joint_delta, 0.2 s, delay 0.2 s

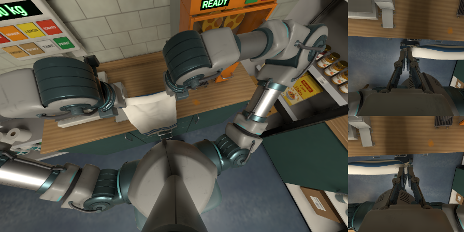R joints 139 32 -76 121 -54 100 -84, 271 -77 452, 34 0 -94, 0 -100 -1, 8. L joints 145 39 -83 124 -52 97 -90, 272 112 450, 34 0 -94, 1 -100 0, 2. Torso joints 411. Base. Head -16 69. Camera 48 -15 808, 35 -10 -93, -27 -96 0

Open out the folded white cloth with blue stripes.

R500500500500500500500499 L499499500500500499501498 B500500500
